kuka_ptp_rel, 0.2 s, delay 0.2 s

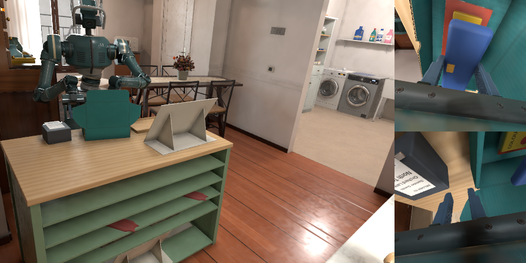R joints 22 16 -27 112 8 -92 30, 514 -153 127, 57 0 -82, 0 100 0, 28. L joints 59 16 -63 78 66 -89 -39, 507 19 115, -1 -24 -97, 100 -4 0, 55. Torso joints 453. Base. Camera 2098 -286 663, -81 47 -36, 47 88 10

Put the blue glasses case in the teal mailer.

L: PTP_REL {A1 -1.76, A2 -0.69, A3 -0.87, A4 -2.39, A5 -1.30, A6 2.69, A7 -1.49}
L: GRIP(44.8)
